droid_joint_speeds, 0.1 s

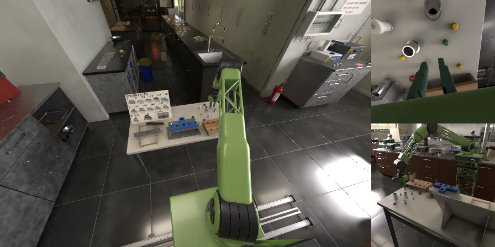R joints 18 66 71 0 44 -20, 1006 -311 93, -1 0 -100, 3 -100 0, 24. Torso joints 816. Base. Camera 19 179 938, 68 -13 -72, -19 -98 0

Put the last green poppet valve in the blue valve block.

[0.10, 0.29, -0.48, 0.00, 0.19, -0.10, 0.77, 0.001, 0.000, 0.000, 0.00]
